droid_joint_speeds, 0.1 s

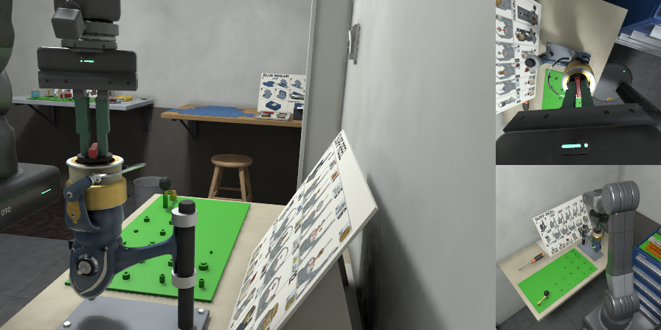R joints 26 32 83 0 65 44, 477 -274 255, 0 -1 -100, -94 -35 0, 9. Torso joints 471. Base. Camera 747 -768 373, -13 96 -25, 99 15 5

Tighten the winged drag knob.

[0.00, 0.00, 0.00, -0.01, 0.01, 2.09, 0.94, 0.000, 0.000, 0.000, 0.00]
